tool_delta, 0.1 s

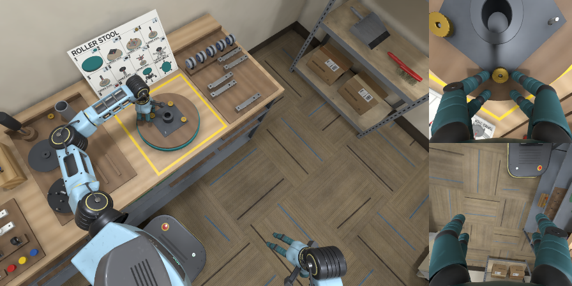R 309 812 -63, 0 100 0, -75 0 66, 112, tips 19 -66 131, 19 66 131, -19 66 131, -19 -66 131. L -219 1013 514, 0 100 0, -15 0 -99, 34, tips 19 25 131, 19 -25 131, -19 -24 131, -19 24 131. Base. Camera 1861, 8 93 35, 100 -9 0

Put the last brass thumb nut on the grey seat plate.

R500500500 L493501480500500495503t500502500i500500500m500498500r500501500 B500500500
